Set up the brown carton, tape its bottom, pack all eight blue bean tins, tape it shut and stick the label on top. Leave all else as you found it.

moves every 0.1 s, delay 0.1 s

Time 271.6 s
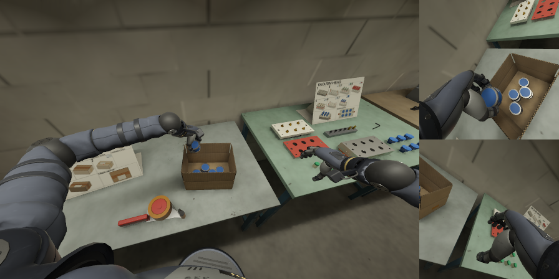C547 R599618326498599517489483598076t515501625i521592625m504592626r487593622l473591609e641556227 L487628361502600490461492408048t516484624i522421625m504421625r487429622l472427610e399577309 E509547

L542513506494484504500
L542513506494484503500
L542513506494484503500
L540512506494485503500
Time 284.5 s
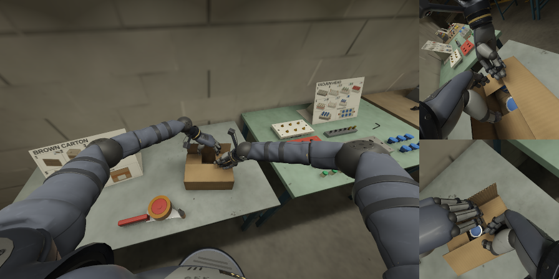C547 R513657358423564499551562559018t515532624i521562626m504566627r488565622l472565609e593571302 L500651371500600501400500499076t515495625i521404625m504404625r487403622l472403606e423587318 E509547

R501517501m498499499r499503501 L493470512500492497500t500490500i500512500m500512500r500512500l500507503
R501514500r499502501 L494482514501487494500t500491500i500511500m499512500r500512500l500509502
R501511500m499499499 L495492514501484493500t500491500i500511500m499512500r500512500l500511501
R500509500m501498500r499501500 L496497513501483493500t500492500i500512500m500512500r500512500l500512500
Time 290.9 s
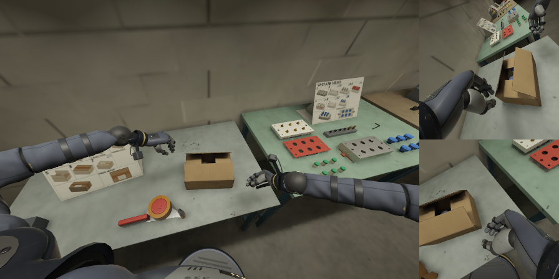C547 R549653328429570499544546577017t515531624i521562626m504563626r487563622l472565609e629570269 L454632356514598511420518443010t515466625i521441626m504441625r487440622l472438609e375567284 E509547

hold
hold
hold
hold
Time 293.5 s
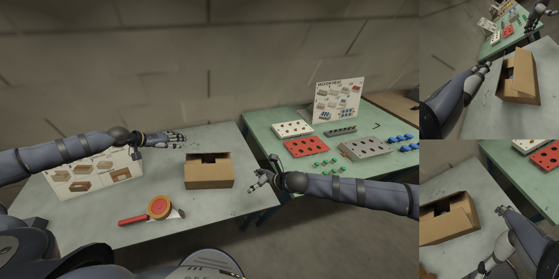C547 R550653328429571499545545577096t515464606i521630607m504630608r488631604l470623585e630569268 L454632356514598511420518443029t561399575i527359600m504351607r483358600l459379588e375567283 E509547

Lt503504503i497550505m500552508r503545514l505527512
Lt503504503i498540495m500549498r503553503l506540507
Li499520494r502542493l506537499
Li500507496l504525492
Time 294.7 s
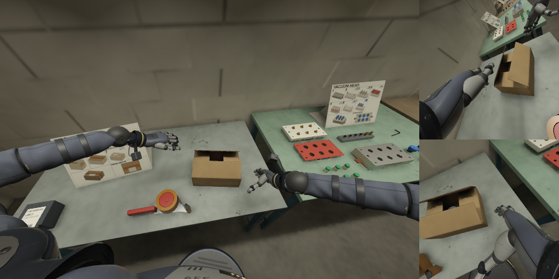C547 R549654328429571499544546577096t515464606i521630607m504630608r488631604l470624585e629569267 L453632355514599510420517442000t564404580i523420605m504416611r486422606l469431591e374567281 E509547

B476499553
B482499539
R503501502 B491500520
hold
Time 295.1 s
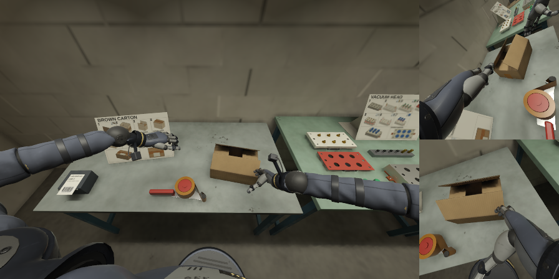C547 R550653329429571499545545577096t515464606i521630607m504630608r488631604l470624585e630570269 L454632356514598511420518443000t564404580i523420605m504416611r486422606l469431591e375567283 E509547

R503501502 L503501503
hold
R500500499
hold
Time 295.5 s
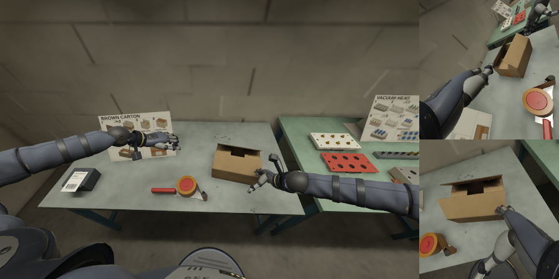C547 R550653328429571499545545577096t515464606i521630607m504630608r488631604l470624585e629569267 L454632355514598510420517442000t564404580i523420605m504416611r486422606l469431591e374567282 E509547

hold
hold
hold
R500501500 L500501500
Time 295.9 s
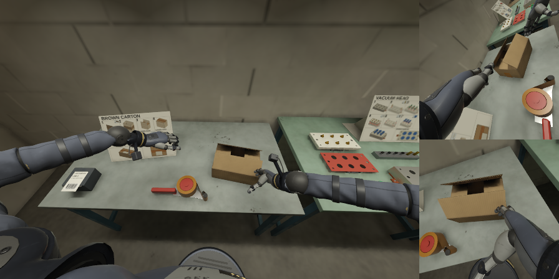C547 R550653328429571499545545577096t515464606i521630607m504630608r488631604l470624585e630569268 L454632356514598510420517443000t564404580i523420605m504416611r486422606l469431591e375567283 E509547

R500506499e500506500 L500506499e500506500
R500514499e500515500 L500514499e500515500
R500522500e500522500 L500522500e500522500
R500525501e499524500 L500525501e501524501
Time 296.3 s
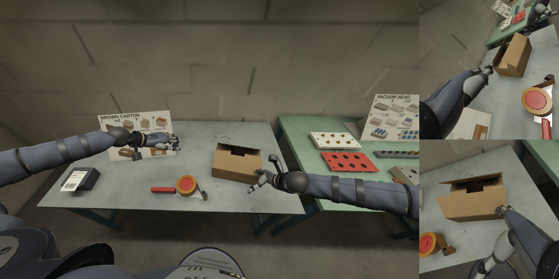C547 R550654328429571499545545577096t515464606i521630607m504630608r488631604l470624585e630570269 L454632356514598510420517442000t564404580i523420605m504416611r486422606l469431591e375567283 E509547

R500525501e499523500 L500525501e501522501
R500521500e500520500 L500521500e500519501
R501515499e501517500 L500514499e499518499
hold
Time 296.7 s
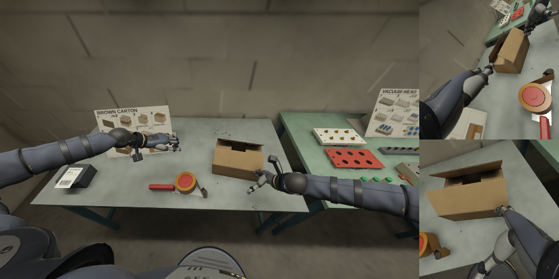C547 R550655328429571500545545577096t515464606i521629608m504630608r488631604l470624585e629571268 L454634356514598510420517443000t564404580i523420605m504416611r486422606l469431591e375567283 E509547

hold
hold
hold
L500501500
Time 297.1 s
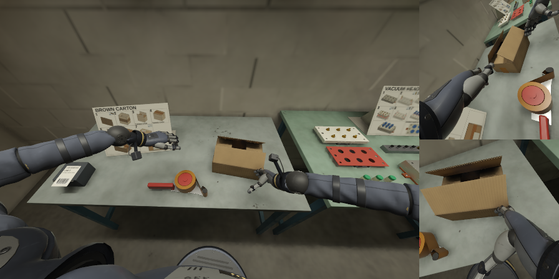C547 R550653328429571499545545577096t515464606i521629607m504630608r488631604l470624585e630569268 L454632356514598510420517443000t564404580i523420605m504416611r486422606l469431591e375567283 E509547

R499497501t500504505i500495504m500495504r500495505l501497504
R495487501500498499500
R490478502501495497500i500495504m500495504
R481475503502490495500t500502502i501500500m501500500r500498502
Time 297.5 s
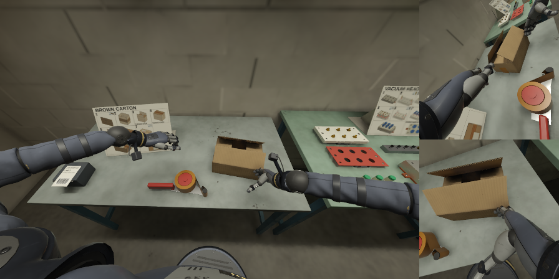C547 R549651328430571499544545578096t515467610i521626610m504626611r488627608l470621588e630568269 L454632356514598510420517442000t564404580i523420605m504416611r486422606l469431591e375567283 E509547

R474479504502487493500t500505502i500497502m500499501
R469487505503485492500t500501501i500499501e482486530
R467493506504484492500t500503502i500497502
R467495506504484492500t500497498i500501500
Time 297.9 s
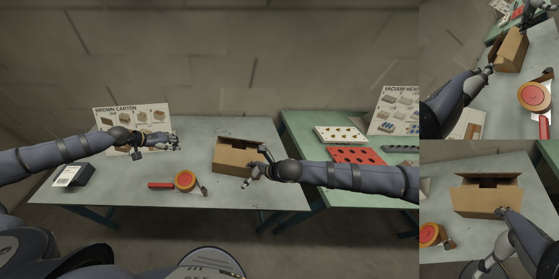C547 R539643330438578490534538586096t515471612i521623612m504625613r488625610l471621589e625562278 L454632356514598510420517443000t564404580i523420605m504416611r486422606l469431591e375567283 E509547

R467495505504484492500t500497498
R466495505505483492500t500498499
R466496505505483492500e469489528
R466496505505484492500e466488527
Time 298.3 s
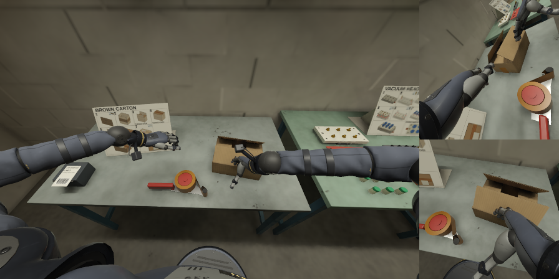C547 R525641332451585481515530594096t515468611i521624612m504624613r488625610l471621589e613559291 L454632356514598510420517442000t564404580i523420605m504416611r486422606l469431591e375567283 E509547

R467495505504484492500e466487524
R466496504505484492500e464490522
R466497504505484493500e464492520
R467500504505484493500e464495517
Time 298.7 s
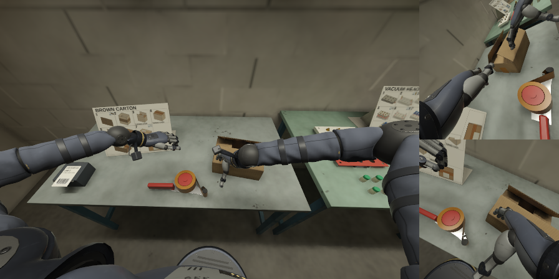C547 R511640334467592477495522597096t515469612i521624612m504624613r488625610l471621589e599554301 L454632356514598510420517442000t564404580i523420605m504416611r486422606l469431591e375567283 E509547

R467501505506484493500
R467504504507484494500e470509511 Le500500500
R467505503508484495500e473514508
R467508503508484496500e469509508
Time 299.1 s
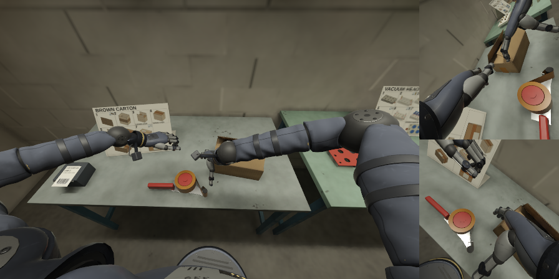C547 R497640336483596479473516595096t515469612i521624612m504624613r488625610l471621589e584554308 L454632356514598510420517442000t564404580i523420605m504416611r486422606l469431591e375567283 E509547

R467509503508484496500e470514506
R468511504508484496500e475520503
R468512503509484497500e471515503
R468513503509484497500e472517501
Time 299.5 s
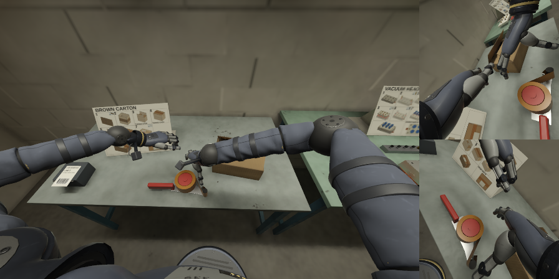C547 R484644338493599487451508587096t515469612i521624612m504624613r488625610l471621589e571560310 L454632356514598510420517442000t564404580i523420605m504416611r486422606l469431591e375567283 E509547

R469511503508485497500e476521499
R476509502507488498500e484523497
R484508501505491499500e491519497
R493503501e496510498
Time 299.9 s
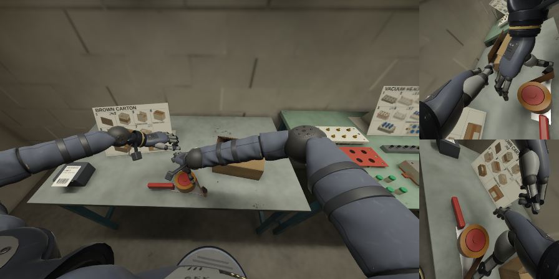C547 R471649339500600498434501575096t515469612i521624612m504624613r488625610l471621589e561568310 L454632356514598510420517442000t564404580i523420605m504416611r486422606l469431591e375567283 E509547

Re500505499
hold
hold
R500509500e502511497
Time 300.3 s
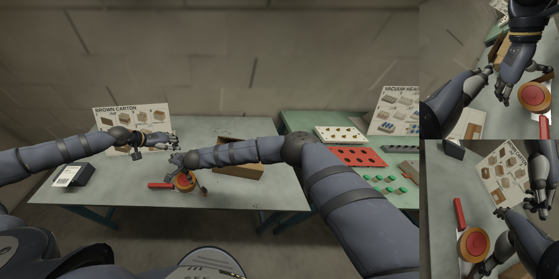C547 R469650339500600500431500572096t515469612i521624612m504624613r488625610l471621589e560571309 L454632356514598510420517442000t564404580i523420605m504416611r486422606l469431591e375567283 E509547

R501520500e503525493
R503530499e503536489
R504534499e502540486
R503532499e501539484
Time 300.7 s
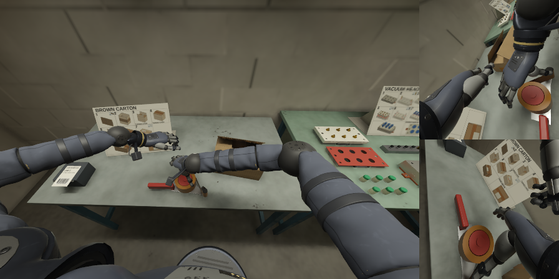C547 R470658339500600500431500572096t515469612i521624612m504624613r488625610l471621589e561580307 L454632356514598510420517443000t564404580i523420605m504416611r486422606l469431591e375567283 E509547

R501527500e499532485
R500525500e497527486
R499523500e496523487
R500514500e497514491
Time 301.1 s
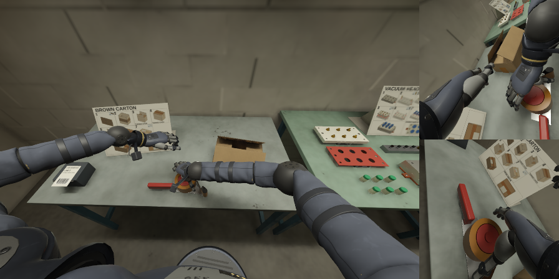C547 R470670339500600500431500572096t515469612i521624612m504624613r488625610l471621589e560594301 L454632356514598510420517443000t564404580i523420605m504416611r486422606l469431591e375567283 E509547

Re499505496
hold
Rt500505503i500494504m500496503r500495504l501496504
R500500499500499500500t500510507i500487509m500489509r500487509l501489510
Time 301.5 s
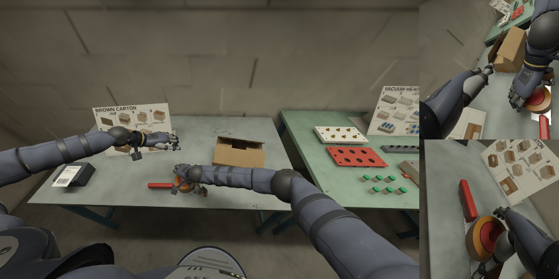C547 R470674339500600500431500572096t515469612i521624612m504624613r488625610l471621589e559598298 L454632356514598510420517442000t564404580i523420605m504416611r486422606l469431591e375567283 E509547

Rt500512507i500487508m500489508r500487509l501488510
R500500500i500487508m500488508r500487508l500489509
Rt500502502i500488506m500487505r500487504l500490506
Rt500491494i500501499m500487503r500487502l500489506
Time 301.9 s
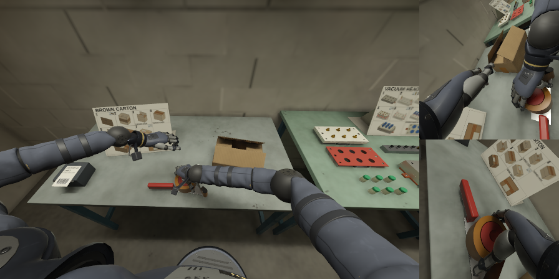C547 R470674339500600500430500572096t515479618i521611621m504612622r488611619l472608600e559598298 L454632356514598510420517442000t564404580i523420605m504416611r486422606l469431591e375567283 E509547

Ri500501499m500488501r500489500l500490505
Rm500488500r500488500l500488504
Rt500506503i500492503m500500501r499500500l500504498
Rt500522510i500484505m500497501
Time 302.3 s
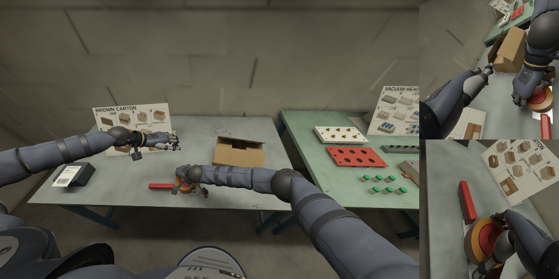C547 R470674339500600500430500572096t516470613i521609623m504599625r488596621l473591609e559598298 L454632356514598510420517442000t564404580i523420605m504416611r486422606l469431591e375567283 E509547

Rt501537513i499478505m500493501r500505500
Rt501529510i499484504
Rt501523508i499486503
Ri499484504m500490500
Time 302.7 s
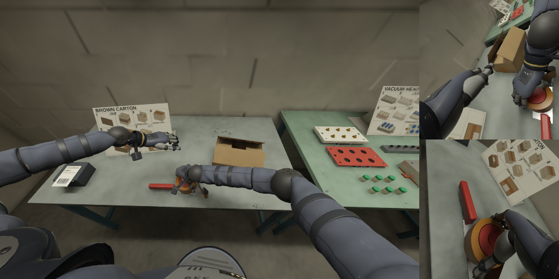C547 R470674339500600500430501572096t516477617i521604625m504600626r488599621l473596607e559598299 L454632356514598510420517443000t564404580i523420605m504416611r486422606l469431591e375567283 E509547

Ri499481504
Rt500521507i499479505
R500500500500500500500
Rt499523507m501488500
Ri500479504
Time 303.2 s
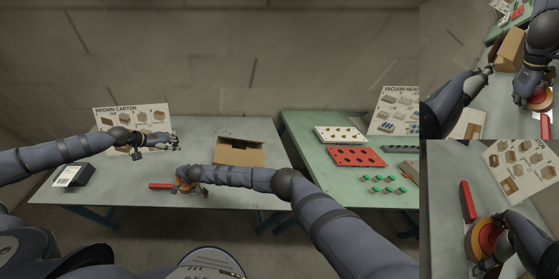C547 R470674339501600499430501571096t516477617i521605624m504600626r488599621l473596606e559597299 L454632356514598510420517443000t564404580i523420605m504416611r486422606l469431591e375567283 E509547

Rt500525507i500478504l499503499
R500500500500500500500m500487500
Rt500526508i499480504m500486500
hold
Rt500527507i499478504m500485500
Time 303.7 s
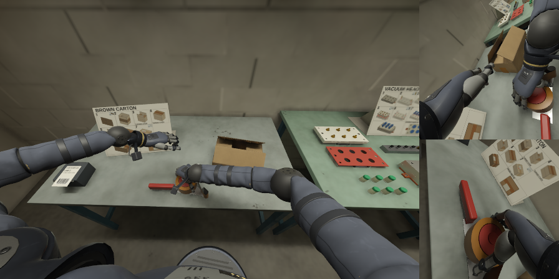C547 R470674339501600499430501572096t516478618i521604625m504600626r488599621l472599605e559597299 L454632356514598510420517443000t564404580i523420605m504416611r486422606l469431591e375567283 E509547

R500500500t500528507i499476504
Rt500514504i499488503m500492500
Rt500499499i500499500m500499500
Rt500496498i500501500m500501500r500502500l500501499
Rt499495497i500501500m500501500r500503500l500502499
Rt500497498i500502499m500503500r500505500l500504498
Rt500495495i500509494m500512495r500512497l500508495
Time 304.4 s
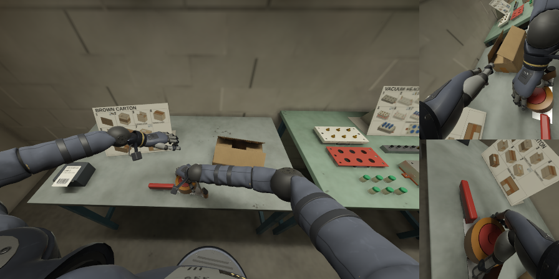C547 R470674339501600499430502571096t516475616i521608623m504603626r488601622l472600605e559597299 L454632356514598510420517442000t564404580i523420605m504416611r486422606l469431591e375567283 E509547

Rt500492493i500518487m500516491r500521490l499517487
Rt499491492i500517487m500517489r500516491
Ri500509493l499511491
Rt499497498i500501499m500506496r500505496
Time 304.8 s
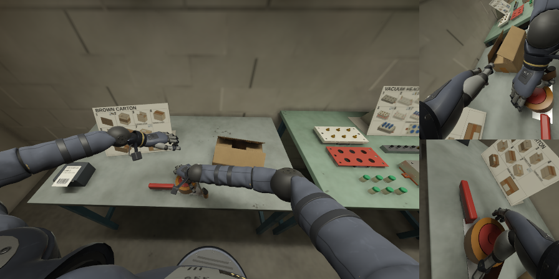C547 R470674339501600499430501571096t516466609i521623613m504618617r488620614l472614595e559597299 L454632356514598510420517442000t564404580i523420605m504416611r486422606l469431591e375567283 E509547

R500492500501500501500l499504496e504502499
R500477500t500501501l499504496e509504497
R500470500t500503503e509505496
R500474500t500505505e506502499
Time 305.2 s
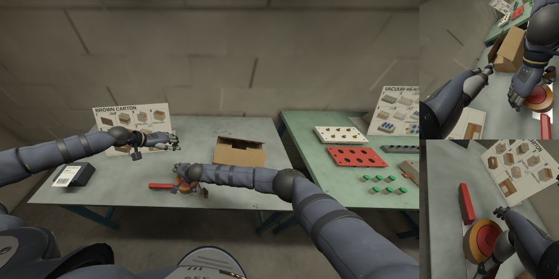C547 R470669339500600500430500572096t515464607i521624612m504624613r487624610l471618591e561598298 L454632356514598510420517442000t564404580i523420605m504416611r486422606l469431591e375567283 E509547

R500484500t500503503
R500493501t500503502
hold
Rt500501501
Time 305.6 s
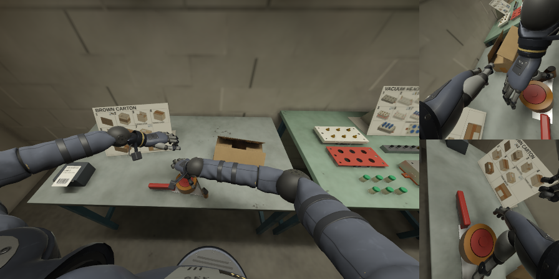C547 R470662339500600500430500571096t515468611i521624612m504624613r487625610l471620589e563598298 L454632356514598510420517443000t564404580i523420605m504416611r486422606l469431591e375567283 E509547

hold
R501501498500501500500
R503505497500502500500
R504512497500502500500
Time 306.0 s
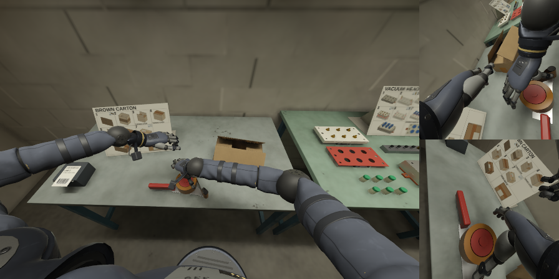C547 R471662339500600500431500572096t515469612i521624612m504624613r487625610l471620589e563598298 L454632356514598510420517442000t564404580i523420605m504416611r486422606l469431591e375567283 E509547

R503519498
R501523499
R500524499
R500519499e495511491
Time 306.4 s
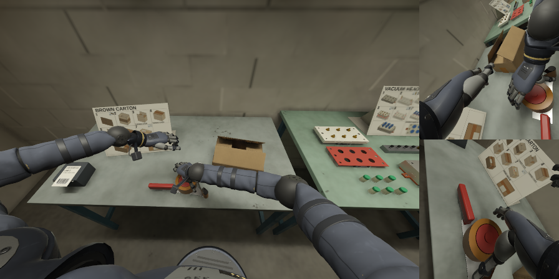C547 R471670338500600500432500573096t515469612i521624612m504624613r487625610l471620589e563602295 L454632356514598510420517442000t564404580i523420605m504416611r486422606l469431591e375567283 E509547

R500509500e497507494
hold
hold
Rt500507505i500492506m500492506r500491506l501492507
Rt500512508i500488509m500488509r500488509l501489510
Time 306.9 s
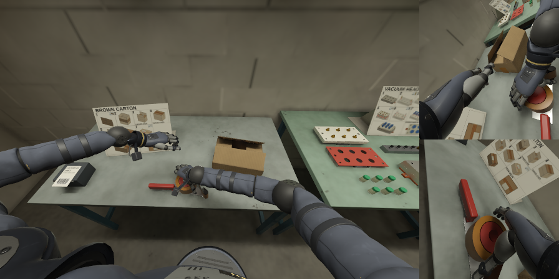C547 R472674338500600500432500573096t515469612i521624612m504624613r487625610l471620589e561605293 L454632356514598510420517442000t564404580i523420605m504416611r486422606l469431591e375567283 E509547

Ri500488508m500488508r500488508l501488510
Rt500507504i500487508m500488507r500488507l500489507
Rt501496498i500487506m500488504r500487504l500487507
Rt501491493i500498500m500488502r500488502l500491505
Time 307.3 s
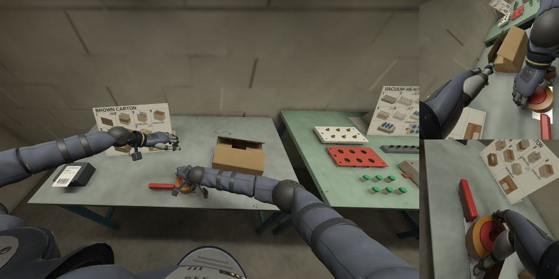C547 R472674338500600500432500573096t514479619i521611621m504611623r488611619l472606601e561605293 L454632356514598510420517443000t564404580i523420605m504416611r486422606l469431591e375567283 E509547

Ri500501499m500489501r500488500l500496502
Rm500494500r500488500
Rt500516507i499492503m500497501r500502500l500502499
Rt500531512i499482505m500493500l500503499
